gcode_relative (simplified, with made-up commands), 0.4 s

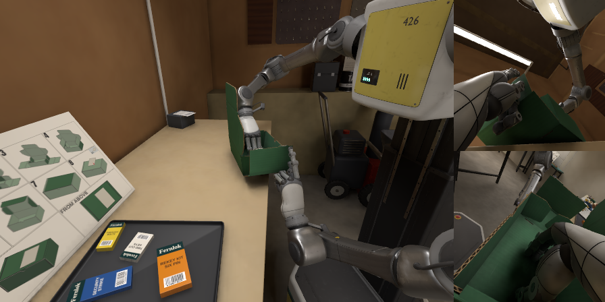R 409 -249 870, 0 2 -100, 1 100 2, 57, tips 12 13 134, 25 86 135, 6 86 135, -12 90 131. L 370 -58 873, 5 -100 2, 0 -2 -100, 0, tips 31 -106 99, 29 -155 104, 5 -35 81, -11 -34 77. Camera 636 527 1263, -14 -89 -43, -98 17 -4

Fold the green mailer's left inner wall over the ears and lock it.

T1 G91 G1 X0.0 Y-0.1 Z1.2 A0.0 B0.0 C0.0 S59.7
T1 M100 (index) 0.0 -1.4 -0.9
T1 M100 (middle) 0.0 0.2 -1.0
T2 G91 G1 X0.2 Y-7.4 Z7.9 A0.9 B0.2 C-0.1 S0.0
T2 M100 (middle) 1.9 -1.9 -1.2
